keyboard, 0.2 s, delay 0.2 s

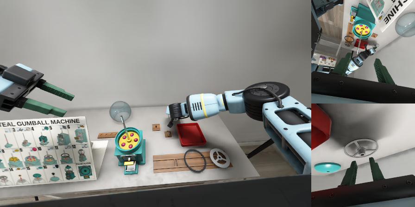R 137 530 495, 16 74 65, -97 0 24, 32. L -264 202 222, 65 74 17, -25 0 97, 59. Base. Camera 574, 0 67 74, 100 0 0

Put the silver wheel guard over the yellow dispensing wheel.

R> d1 f1 w1
